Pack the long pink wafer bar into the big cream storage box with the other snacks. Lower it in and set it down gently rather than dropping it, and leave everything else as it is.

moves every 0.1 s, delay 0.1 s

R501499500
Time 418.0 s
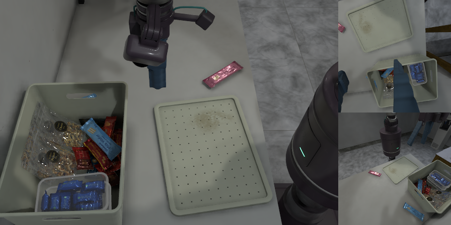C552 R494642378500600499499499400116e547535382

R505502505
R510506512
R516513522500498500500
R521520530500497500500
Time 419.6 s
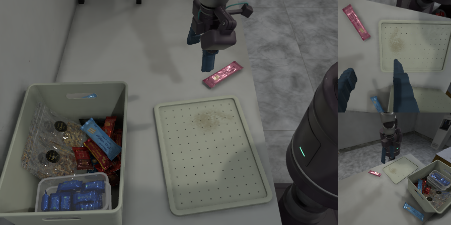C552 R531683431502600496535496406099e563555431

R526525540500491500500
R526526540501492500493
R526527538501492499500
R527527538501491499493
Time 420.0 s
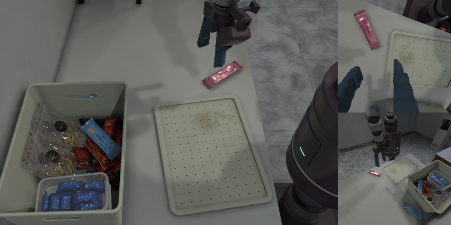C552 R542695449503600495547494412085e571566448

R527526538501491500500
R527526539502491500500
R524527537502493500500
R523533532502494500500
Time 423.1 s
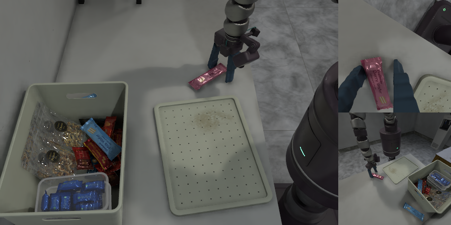C552 R557740473503600496562494421078e573606469

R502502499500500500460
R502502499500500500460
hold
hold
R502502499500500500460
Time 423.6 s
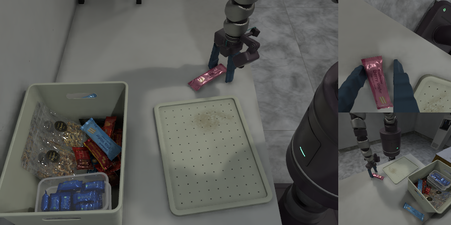C552 R557740473503600496562494421059e573606469

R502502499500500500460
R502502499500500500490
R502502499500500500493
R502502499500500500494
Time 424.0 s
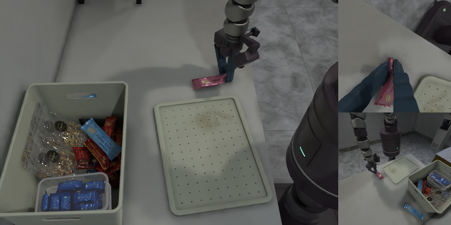C552 R557740473503600496562494421016e573606469

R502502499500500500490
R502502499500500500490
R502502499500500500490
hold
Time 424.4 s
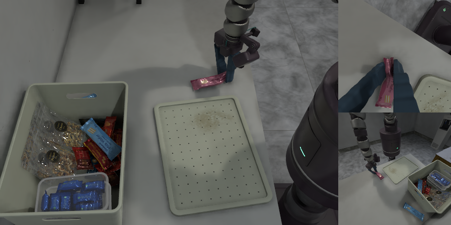C552 R557740473503600496562494421011e573606469

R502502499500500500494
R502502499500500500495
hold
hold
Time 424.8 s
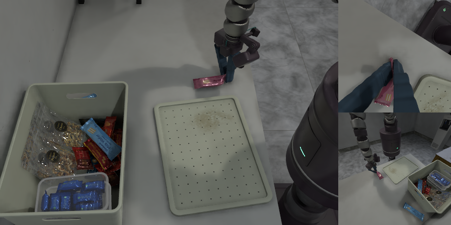C552 R557740473503600496562494421003e573606469

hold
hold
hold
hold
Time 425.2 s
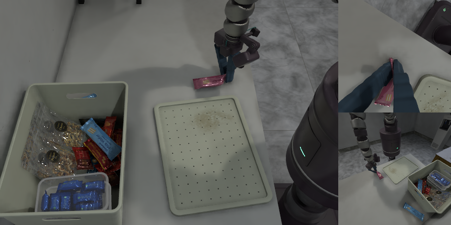C552 R557740473503600496562494421003e573606469

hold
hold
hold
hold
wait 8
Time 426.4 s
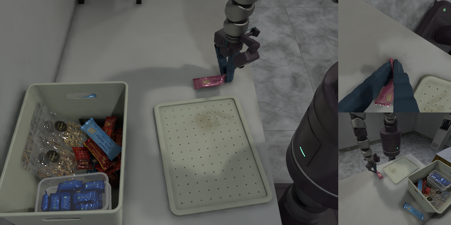C552 R557740473503600496562494421003e573606469

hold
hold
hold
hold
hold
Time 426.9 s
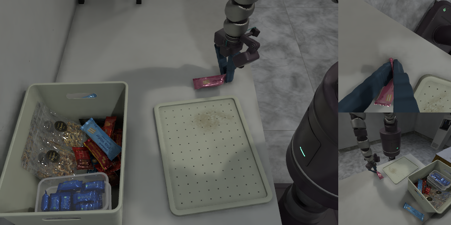C552 R557740473503600496562494421003e573606469

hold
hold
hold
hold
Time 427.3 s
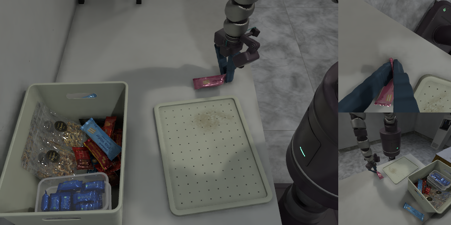C552 R557740473503600496562494421003e573606469

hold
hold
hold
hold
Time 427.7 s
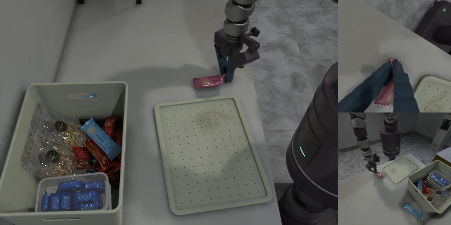C552 R557740473503600496562494421003e573606469

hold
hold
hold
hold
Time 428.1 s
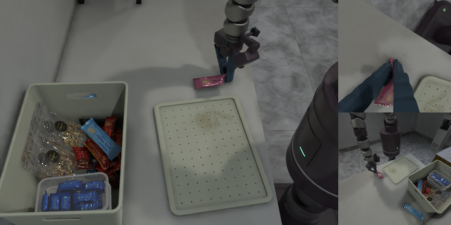C552 R557740473503600496562494421003e573606469

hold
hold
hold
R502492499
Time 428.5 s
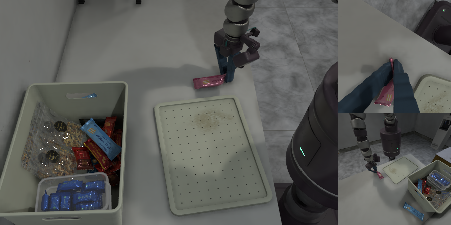C552 R557740473503600496562494421003e573606469

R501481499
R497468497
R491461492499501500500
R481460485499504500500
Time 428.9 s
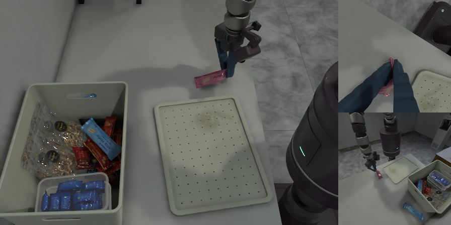C552 R555729472503600496561495421003e574595467

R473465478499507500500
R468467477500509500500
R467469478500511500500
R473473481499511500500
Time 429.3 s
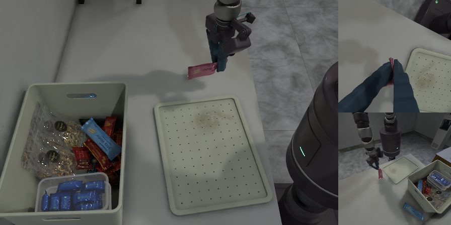C552 R543715463504600497550496414003e566583458

R479478485499510501500
R489488491
hold
hold
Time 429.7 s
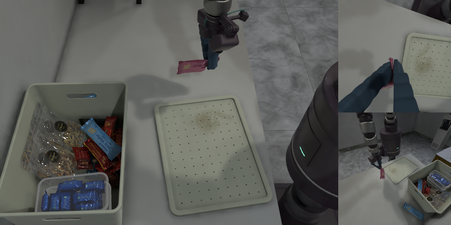C552 R537709460503600496543496410003e563579454

hold
hold
hold
hold
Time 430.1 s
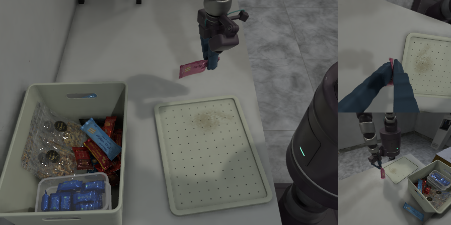C552 R537710459502600496543495410003e563579454

hold
hold
hold
hold
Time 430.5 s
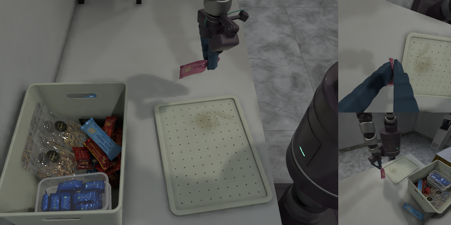C552 R537710459502600496543495410003e563579454

hold
hold
hold
hold
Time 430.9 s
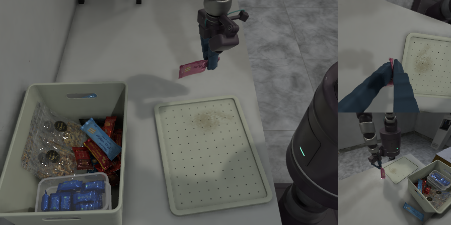C552 R537710459502600496543495410003e563579454

R502500500
R504507505
R505515511
R507522515
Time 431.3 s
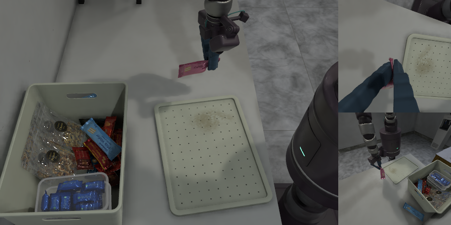C552 R538714462503600495543494410003e564583457

R507524517
R506525516
R504524513
R503521508
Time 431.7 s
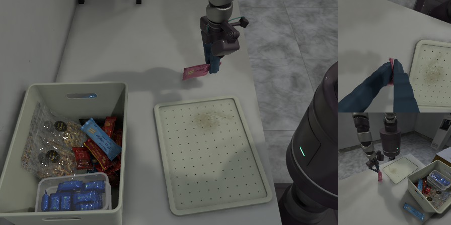C552 R541725468503600494543493410003e564594461

R502519506
R501518504
R499516503
R500512501
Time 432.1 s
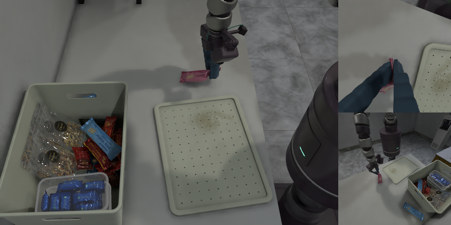C552 R541734470503600495543494410003e562602462

R501510500
R502509499
R501507499501501500522
R501503498
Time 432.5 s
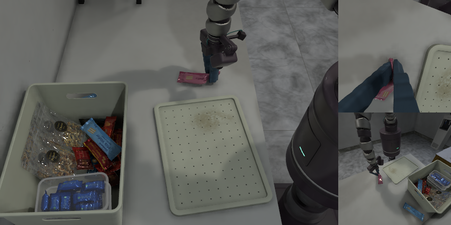C552 R542739470503600495542495410010e560606462

R501499497501500500540
R502497496500500501530
R502496496500500501531
R502495497
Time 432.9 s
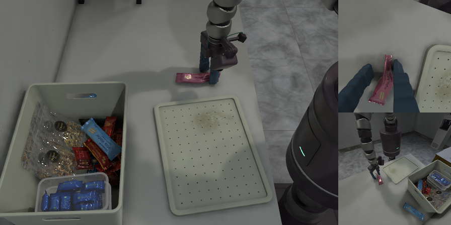C552 R542738469502600496542495409066e561605462

R503492497
R502487498
R500482498
R495480495499503500500
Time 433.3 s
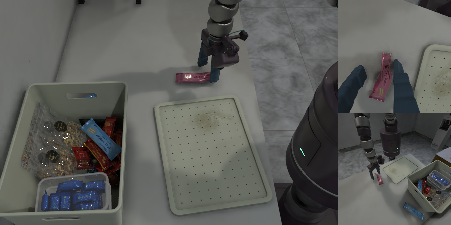C552 R542734469502600497542496409076e562600462

R487480492499507500500
R479485488499511500500
R477493485499513500500
R480498486499510500500
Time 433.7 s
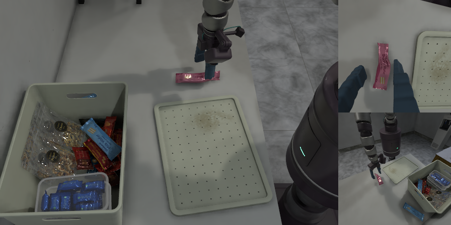C552 R534728464502600495528495404076e557596458

R486498491499506500500
R493498495
R498498498
hold
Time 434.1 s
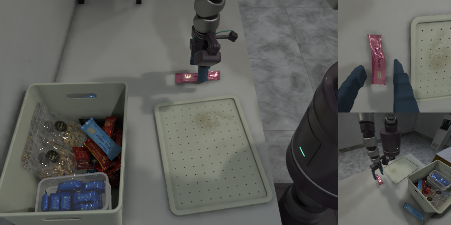C552 R530728462502600494523494403076e554597456

R500498500
hold
R500498500500501500500
R500499504500503500500
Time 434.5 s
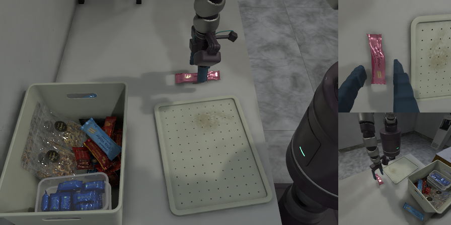C552 R530728462502600494523494403076e554597456

R500500508501505500500
R499503511501509500500
R498507511500511500500
R498513508501509500500
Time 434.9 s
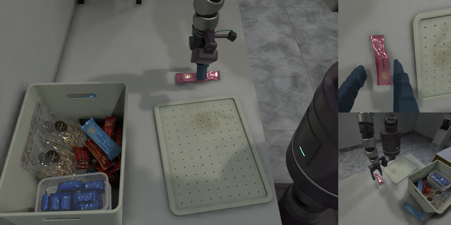C552 R529730467501600493511493401076e554600457

R500517504501506500500
R502517500501503500500
R502513500
R501506499
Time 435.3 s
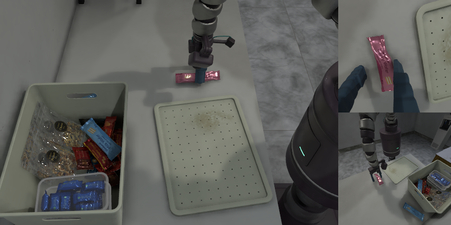C552 R529737468501600493505493400076e551606457

hold
hold
R501499500
hold
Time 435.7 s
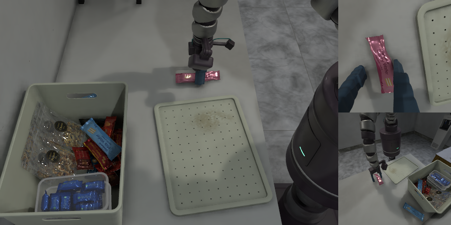C552 R529738468500600494505494400076e551607456

R501499499
R501501499
R501503498
R501504498
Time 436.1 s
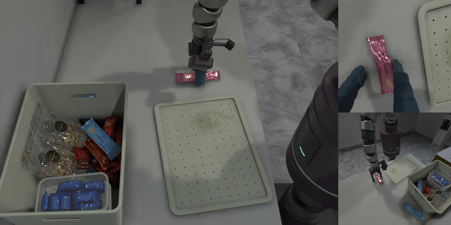C552 R529739468501600494505494400076e551608456

R501503499
R501501499
R501500499500500500460
R501500499500500500460
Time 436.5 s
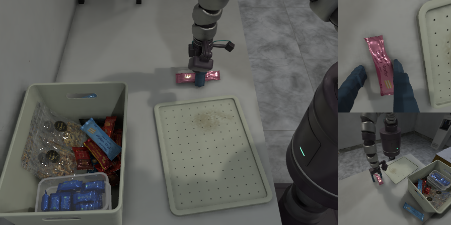C552 R529740468500600494505494400070e550608456

R501500499500500500460
R501500499500500500460
R501500499500500500490
R501500499500500500493
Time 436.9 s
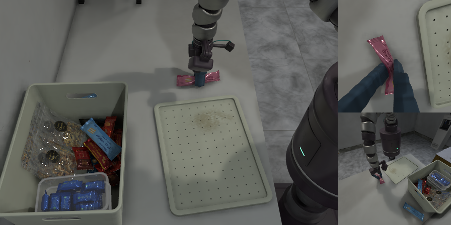C552 R529740468500600494505494400017e550609456

R501500499500500500492
R501500499501500500490
R501500499501500500495
R501500499500500500494
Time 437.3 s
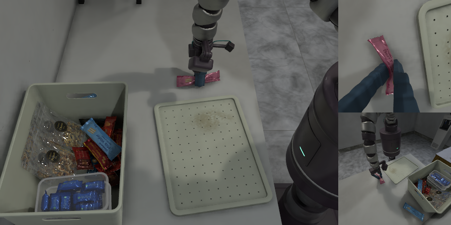C552 R529740468500600495505495400010e550608456

R501500499500500500495
hold
hold
hold
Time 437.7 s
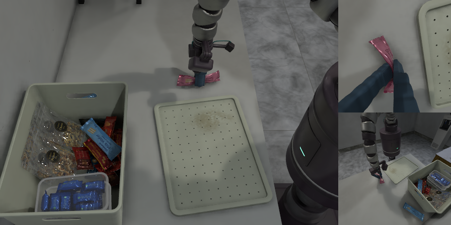C552 R529740468500600495505495400003e550608456

hold
hold
hold
hold
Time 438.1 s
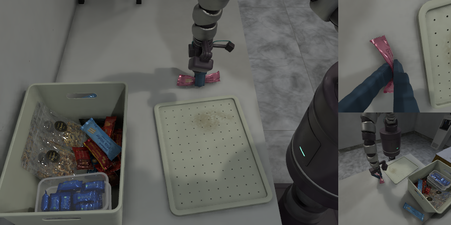C552 R529740468500600495505495400003e550608456

R500489500
R498477499500501500500
R495464495
R491456490499502500500
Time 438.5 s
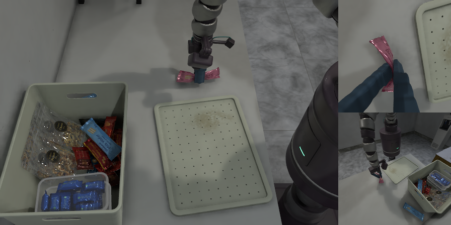C552 R528732467500600495504495400004e552601456

R485453483499504500500
R480455479499507500500
R481462479499507499500
R484470483499507499500
